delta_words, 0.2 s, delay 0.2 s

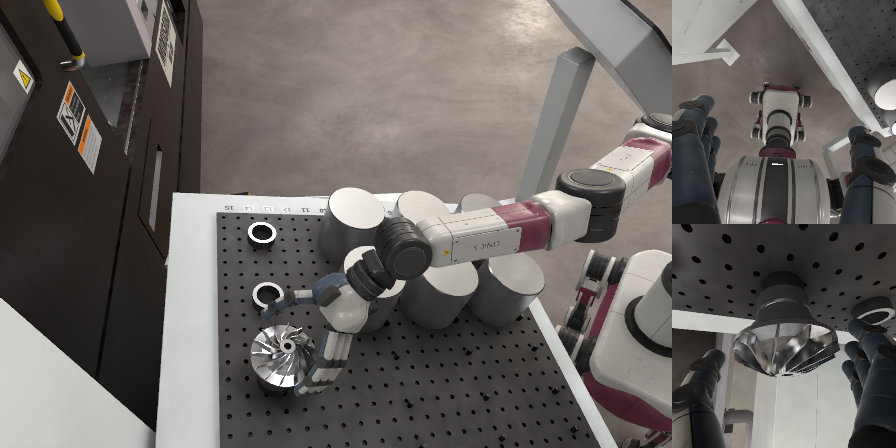R -125 677 336, -76 54 -37, 51 12 -85, 120, tips 0 -70 145, 23 68 146, 0 68 146, -23 68 146. L 577 497 308, 0 100 0, -82 0 57, 126, tips 0 76 145, 23 -74 147, 0 -74 147, -23 -74 147. Camera 1836, -6 76 65, 100 8 0

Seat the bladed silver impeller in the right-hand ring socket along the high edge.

R left 9 down 7 near 5 tipaway 0 open 1t500499500i500500501m500500501r500500501 L right 1
